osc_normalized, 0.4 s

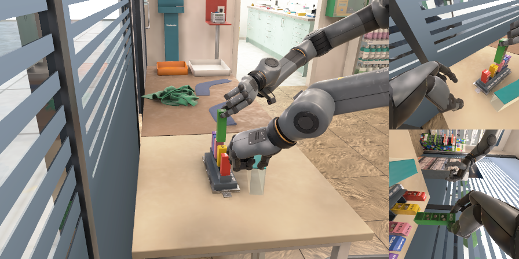R 685 -9 215, 84 11 -53, 4 97 26, 6, tips 16 30 123, 25 62 124, 6 45 63, -14 43 56. L 654 224 172, -9 -42 -90, -98 20 1, 28, tips 17 -16 123, 26 -77 125, 6 -44 75, -13 -40 66. Base. Camera 807 884 552, -4 -91 -40, -100 4 1

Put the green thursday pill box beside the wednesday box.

[0.006, -0.025, -0.030, 0.036, -0.001, 0.016, 1.00, 0.000, 0.000, 0.000, 0.000, 0.000, 0.000, 0.000, 0.000, 0.000, 0.000, 0.000, 0.000, 0.000, 0.000, 0.000, 0.000, 0.000, 0.000, 0.42, 0.000, 0.000, 0.000, 0.000, 0.000, 0.000, 0.000, 0.000, 0.000, 0.000, 0.000, 0.000, 0.000, 0.000, 0.000]
